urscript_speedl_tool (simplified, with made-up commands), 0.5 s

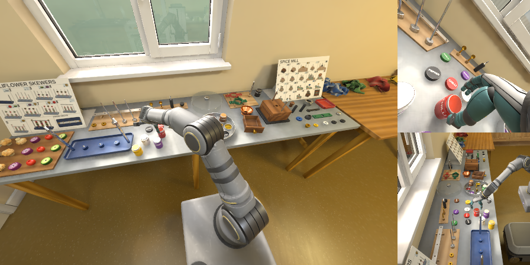R -226 560 528, 0 100 0, -3 0 100, 55, tips 13 5 105, 18 73 106, 3 73 105. Base. Camera 636, 0 75 66, 100 0 0

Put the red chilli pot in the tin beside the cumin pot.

speedl(in_tool([0.000, 0.000, 0.047, 0.00, 0.00, 0.00]), a=5)
rq_move(81)
set_thumb([0.000, 0.000, 0.000])
set_index([0.000, 0.000, 0.000])
set_middle([0.000, 0.000, 0.000])
set_base([0.000, 0.000, 0.000])
